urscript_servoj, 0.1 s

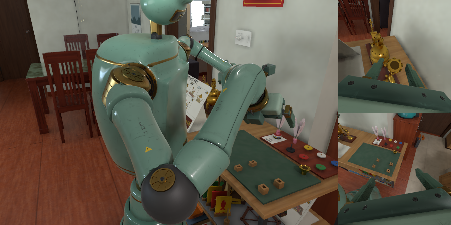R joints 68 54 -49 135 -125 82 -22, 409 -107 416, 38 61 -69, 92 -35 20, 110. L joints 77 102 -104 100 59 -92 -35, 232 761 250, -12 81 -58, 99 14 -1, 60. Torso joints 394. Base. Camera 327 -772 720, -27 87 -41, 96 29 -1
servoj([1.1823, 0.9458, -0.8516, 2.3560, -2.1815, 1.4378, -0.3873]) # right
rq_move(0) # right
servoj([1.3508, 1.7834, -1.8106, 1.7368, 1.0378, -1.6003, -0.6078]) # left
rq_move(115) # left
set_torso([0.394])
set_base([0.000, 0.000, 0.0000])

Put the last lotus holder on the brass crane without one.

servoj([1.3554, 1.8056, -1.7700, 1.8360, 1.0600, -1.6815, -0.5913]) # left
